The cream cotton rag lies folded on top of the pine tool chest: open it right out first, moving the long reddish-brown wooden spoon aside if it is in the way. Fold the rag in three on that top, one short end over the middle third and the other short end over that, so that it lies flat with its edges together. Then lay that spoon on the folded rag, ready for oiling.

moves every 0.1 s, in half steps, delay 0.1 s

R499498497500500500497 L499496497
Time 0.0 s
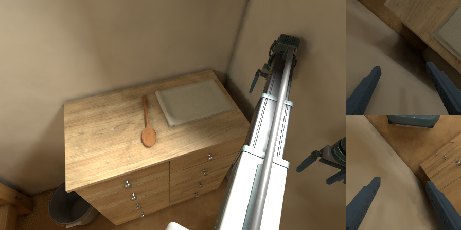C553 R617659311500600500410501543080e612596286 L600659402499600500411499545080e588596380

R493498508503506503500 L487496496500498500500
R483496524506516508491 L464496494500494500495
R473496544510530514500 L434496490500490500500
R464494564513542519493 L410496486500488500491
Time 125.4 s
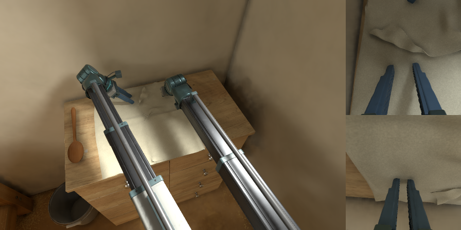C553 R491683425481581555406500467012e515631368 L452682416554581521536500407039e431631380

L473480491504500489500
L473468491508500482500
L474462489510500478500
L484472492507500485500
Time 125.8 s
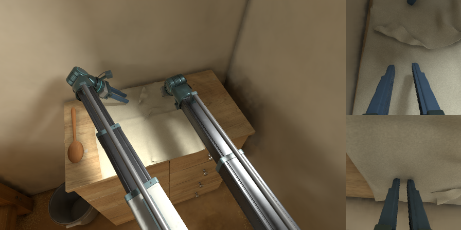C553 R491683425481581555406500467012e515631368 L447678414562575524536500407030e423631378

L495486496502500494500
hold
hold
L515492507501490498503
L528488516504480495494
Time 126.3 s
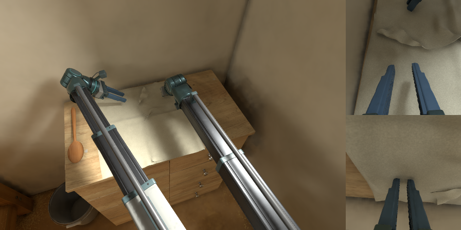C553 R491683425481581555406500467012e515631368 L445676413565571526536500407030e418631376

L545484524504468493500
L556484529504458493489
L565486533504452495500
L564490534503452499483
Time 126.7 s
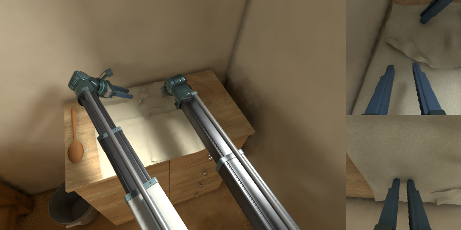C553 R491683425481581555406500467012e515631368 L454674418561568541555500417032e428631371

L562496536500452500500
L562498534498454499500
L552498528498462499500
L536498519499472502500
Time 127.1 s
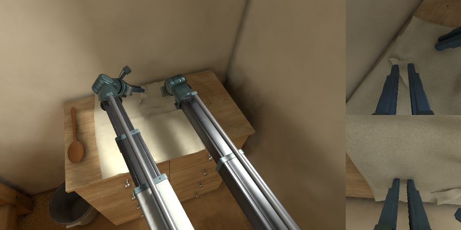C553 R491683425481581555406500467012e515631368 L467674426544568559580500441015e450631366

L520498511499484502500
L508498503500494500503
hold
hold
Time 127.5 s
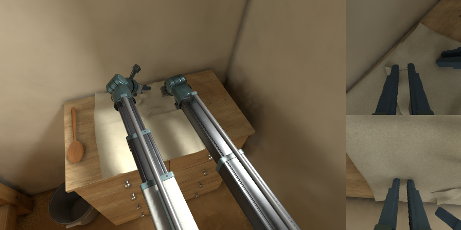C553 R491683425481581555406500467012e515631368 L472674429535568564588500452015e459631365

hold
L501496498500500500496
hold
hold
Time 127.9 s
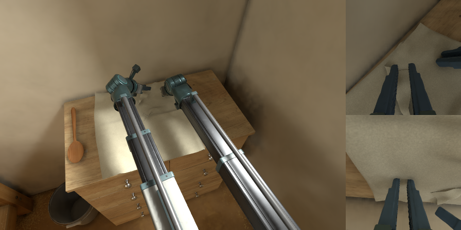C553 R491683425481581555406500467012e515631368 L472674429535568564588500452018e459631365

L500504500497500503500
L502510501492500506495
L502518501487500506500
L500522500485500508500
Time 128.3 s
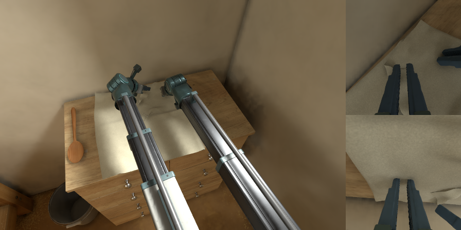C553 R491682425481582554406500467012e515631368 L472676429533571562588500452010e460631366

L499520502487502508500
L501514503490500505500
L501512498492500506500
L501510498492500506503
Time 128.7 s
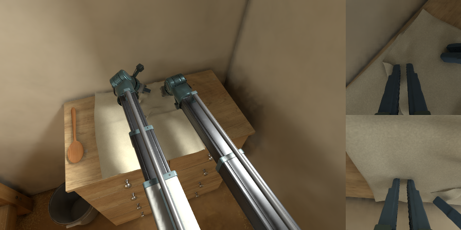C553 R491683425481582554406500467012e515631368 L472680430530578555588500452010e461631371

L501508498494500504500
L500504500496500501500
L494500498
L485498501500500500495
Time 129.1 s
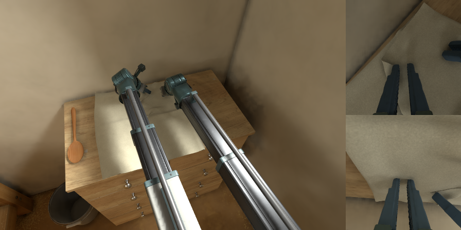C553 R491683425481582554406500467012e515631368 L472682430528581551588500452013e462631373

L474498502
L467498504502500501494
L465496505
L463498504
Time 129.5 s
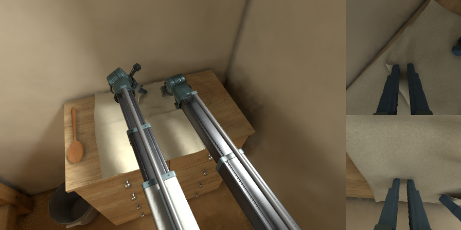C553 R491683425481582554406500467012e515631368 L466682430528581551588500452009e458631374

L461498504500500500505
L461498504
L465498505
L465496505
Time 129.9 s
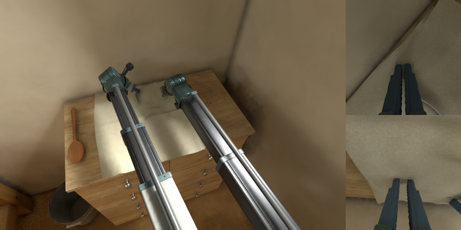C553 R491683425481582554406500467012e515631368 L458682432528581551588500452004e451631376

L466496506
L472496503
L473490499505500497500
L473480493513500494500
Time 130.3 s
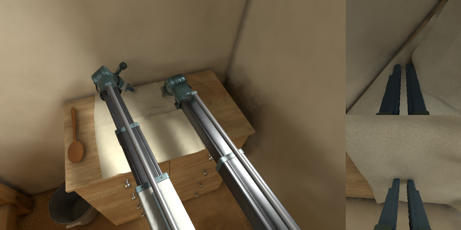C553 R491683425481582554406500467012e515631368 L451682433528581551588500452008e444631377

L472468484518500489500
L473460474523500489512
L465456461523500487500
L465460454521500488500
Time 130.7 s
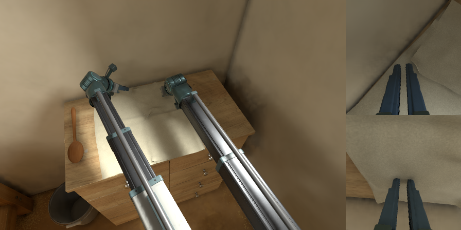C553 R491683425481582554406500467012e515631368 L445676429534571562588500452008e437631370

L475472468513500494500
hold
L501494498502500501500
hold
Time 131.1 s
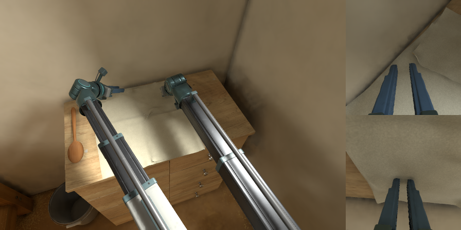C553 R491683425481582554406500467012e515631368 L441672424537565567588500452020e431631360

hold
hold
R507488498508500503500 L505498479
R513476492515500505500 L510498453
R522470465519500506500 L516498423498500499500
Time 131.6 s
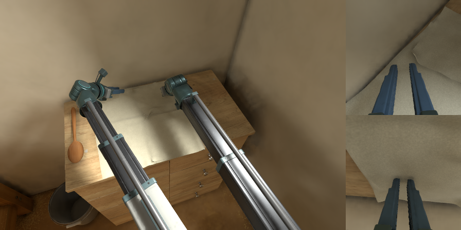C553 R492682425480580557406500467012e516631367 L441672421536565567588500452020e431631359

R524474436515500505500 L522500404497500501500
R528482419 L525504394495500503500
R529492415 L523508394492500504500
R527502420496500499500 L524522398485500508500
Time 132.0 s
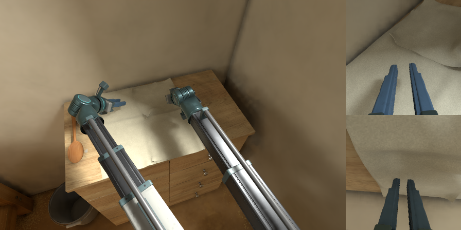C553 R497678412478574564406500467012e523631351 L445674401536567565588500452020e437631342

R521510433491500497500 L524532405479500512500
R515514456489500496500 L519532426479500512500
R508516477487500496500 L512526451482500511500
R503512492489500496500 L508520477485500508500
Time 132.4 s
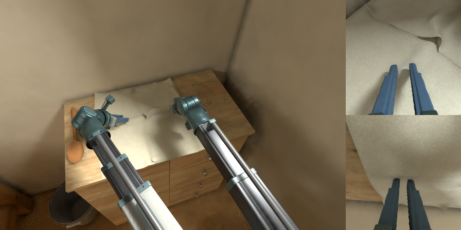C553 R501680400479578559406500467012e526631340 L449680384530577556588500452020e445631328

R501508498492500497500 L503514491487500506500
L501508498492500504500
R503500499498500499500 L501502498495500503500
R506500500
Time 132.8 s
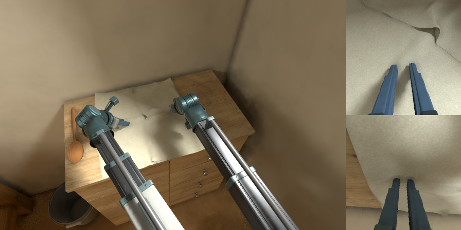C553 R502682399481581555406500467012e526631342 L450683382527582550588500452020e447631329

R511500504
R520500505
R523500506
R523498508
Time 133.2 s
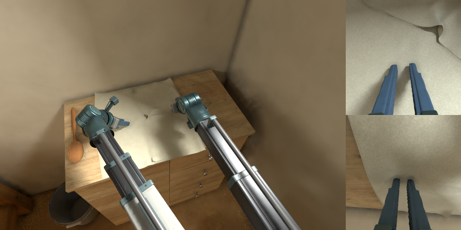C553 R504682400481582554406500467012e527631343 L450683382527582550588500452020e447631330

R519498506
R513492504504500501500
R508486501509500503500 L501498498500502500510
R504472499517500506500 L501486498508502496500
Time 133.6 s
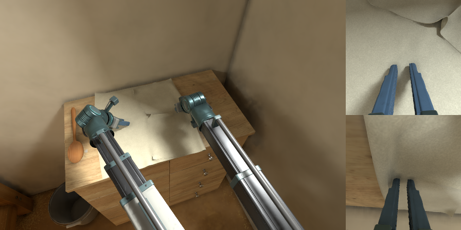C553 R508682402480580556406500467012e531631344 L450683382527582550588500452020e447631330

R503462499525502508500 L499470502518500491520
R501454496527502509500 L489452509528500486500
R501456496523500508500 L476444515530500485500
R501472496515500505500 L479460512521500488500
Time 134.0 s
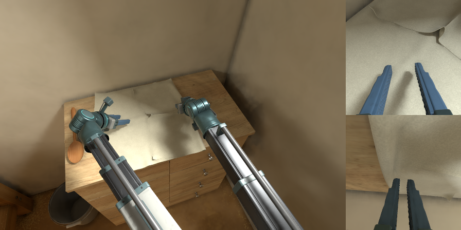C553 R508675401476569568405500468012e534631336 L448677383533572561588500452040e444631325

R501486498506500502500
L503492499
hold
hold
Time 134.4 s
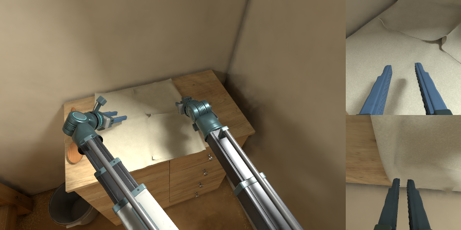C553 R508673402475566571405500467012e535631334 L446673385536567565588500452040e440631324

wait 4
R489498515 L497496516499504502496
R474500533498500499500 L492498535499508502489
R459508558494500498500 L487504557497512503500
R450512572491500497500 L483508568494516504483
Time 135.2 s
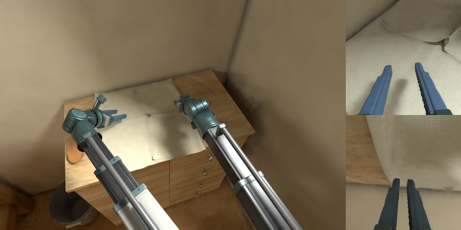C553 R505673405475566571405500467012e532631337 L445674388537567564586500449040e438631328

R444520578487500496500 L481518576489520509500
R445524574483500494500 L482524572485520512497
R459524558483500494500 L487524557484514511500
R474518540485500495500 L492522537484510511500
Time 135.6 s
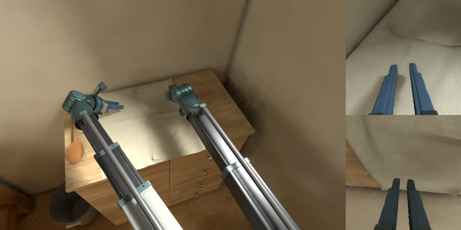C553 R494678421478573564405500467012e520631358 L442678404541574553579501438020e430631349

R487514519487500496500 L498516518488506511500
R496510505491500497500 L501508504491502508500
R501504498492500497500 L501504498494500504500
L499500497497500503500
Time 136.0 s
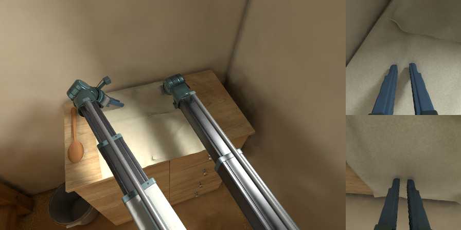C553 R490682427481580557405500468012e514631368 L441683409538581544576500434020e430631360

R504498501
R506498506
R511498510
R514498513
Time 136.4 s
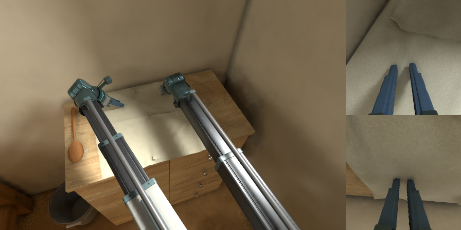C553 R490682427481581555405500468012e514631370 L441683409538582543575500434020e430631361

R513498513
R509496511
R506490506504500501500
R504482501509500503500 L501496498500498500500
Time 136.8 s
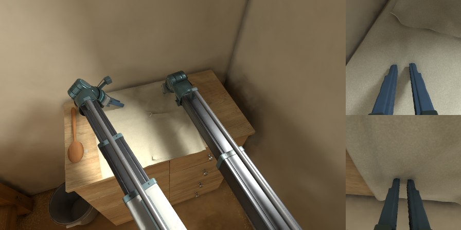C553 R493682430481581555405500467012e516631372 L441683409538582543575500434020e430631360

R501468498519500506500 L501478498511498491500
R499458496525500508500 L499460497520500484500
R500466494519500506500 L499464496517500487500
hold
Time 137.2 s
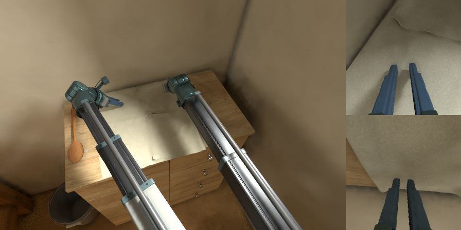C553 R493678430478573564405500467012e519631367 L440680409542576549576500435020e428631357

hold
hold
R501494498
hold
R503494486 L504492487501502498500
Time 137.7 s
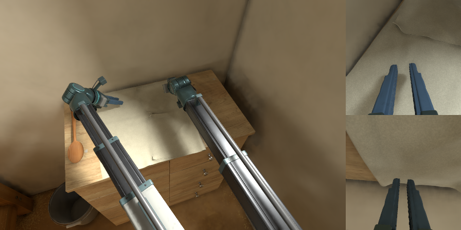C553 R493676430477571567405500467012e519631365 L440678409544574551576500435020e427631356

R504494463502500501500 L511488468503506497500
R506490432 L518484441505510497500
R511490406504500501500 L527482414508514496500
R514490391 L531484401506516496500
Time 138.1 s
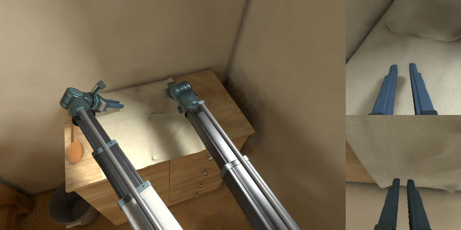C553 R494675421477570568406500467012e520631358 L443677401548571551572501431020e427631350

R513492386 L533486397503516497500
R511496386 L533492397503518499500
R511498386 L533496397500518500500
R511502386496500499500 L533500397497518501500
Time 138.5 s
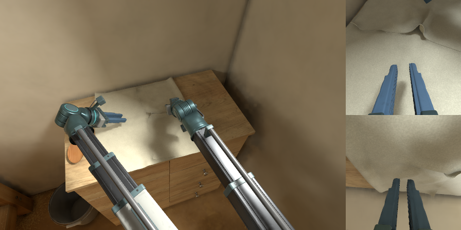C553 R497675397476569568405500467012e524631335 L450675379555569547563502423020e431631332

R512506384494500498500 L533506397496518505500
R511512386491500497500 L533514395492518510500
R511518386487500496500 L533520397491518514500
R511520398485500495500 L530520407489518513500
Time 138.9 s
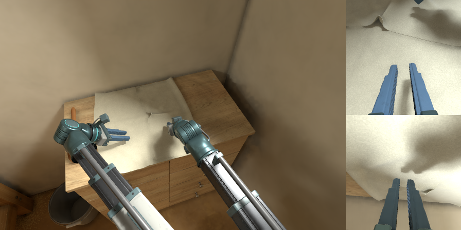C553 R499677373478573565405500467012e527631313 L456678358557573537553501415020e437631317

R510516421487500496500 L522516427492514512500
R504514451489500496500 L515514456492508510500
R503512478489500496500 L506512481492504510500
R502510494490500499500 L502510494495502509500
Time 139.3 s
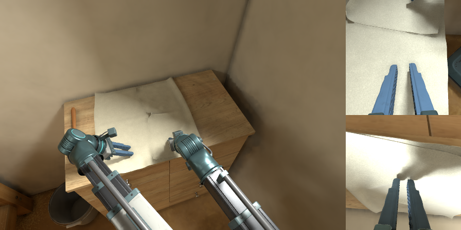C553 R501681358480579558405500468012e528631301 L460682345553580528546500411020e444631308

R500506500494500500500 L501506498497500508500
R505502497496500499500 L503502499
R512500496
R520498492
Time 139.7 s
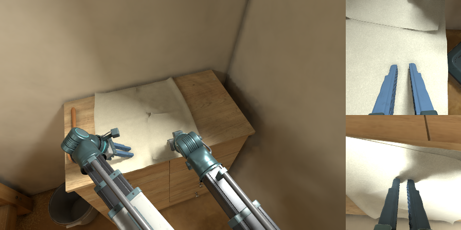C553 R501682358481581555405500468012e527631303 L460683344550582527546501411020e446631309

R525498489
R527498488
R525498489
R518494491502500501500
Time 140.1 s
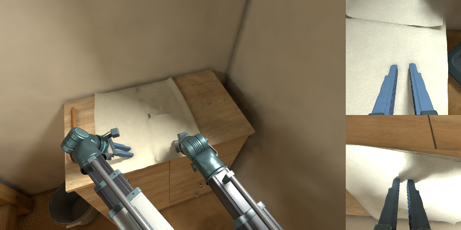C553 R506682356481581555405500468012e531631301 L460683344551582526546500411020e446631309

R510488497508500503500
R504478499513500504500 L502490501502500494500
R503464499523500508500 L502470501509500480500
R501462496523500508500 L503462499511500479500
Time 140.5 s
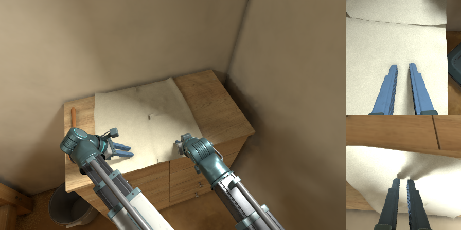C553 R508680356479577561405500467012e535631297 L460682345553580527546500411020e445631309

L501474496508500488500
hold
hold
hold
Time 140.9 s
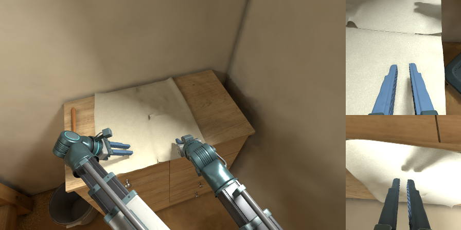C553 R508676355477571566405500467012e536631292 L460678344560574531546500411020e441631307

R501496498
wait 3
R503486497503500510504 L499486496504496495500
R506474496507502523500 L496472492507492485503
R509460492508502539500 L495456490511490479500
R509450492507500549506 L495446490515488474505
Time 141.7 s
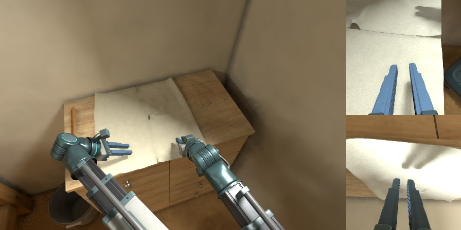C553 R508674355472568568406493468012e539631290 L460676344562570534548500412020e439631304

R509446492504498552500 L496442492517490474500
R507446492498498554503 L496440494517492474507
R503448492493496552500 L495444496517494476500
R501452492487494551500 L494448498513496479500
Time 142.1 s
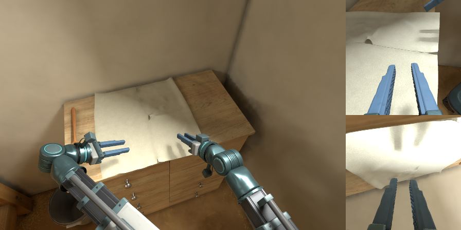C553 R510664353450552569414460467021e553631287 L459665342571553546555500416027e434631297

R498462493479494550500 L496458499511498485500
R496470492472492545505 L495470503508498488504
R492480491465490541500 L491480508
R487490489461490535504 L489490515501500496503
